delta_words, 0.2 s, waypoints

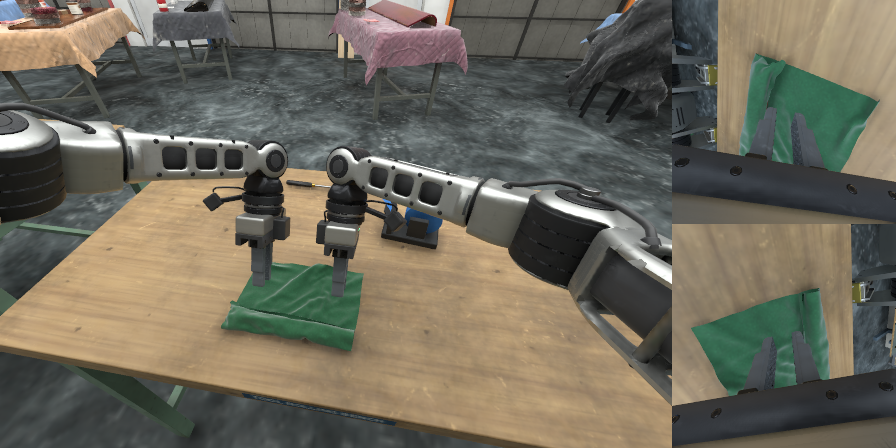R 6 423 296, -8 87 -49, -15 -49 -86, 19. L -135 422 316, -8 87 -49, 15 49 86, 19. Base. Camera 1325, 0 68 73, 100 0 0

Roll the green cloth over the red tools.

R right 3 down 2 away 20 tipaway 9 tipright 1 L right 6 down 2 away 19 tipaway 8 tipright 1 B500500500
